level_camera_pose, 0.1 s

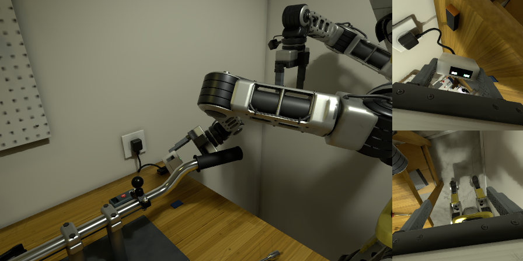R 284 192 782, 0 100 0, 76 0 65, 110. L -77 393 720, -85 49 -20, 50 61 -62, 76. Camera 1370, -2 37 93, 100 6 0
R571548445500600500576500565110 L481598430415549480550561438076

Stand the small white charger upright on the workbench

L481600430413544476543541420072
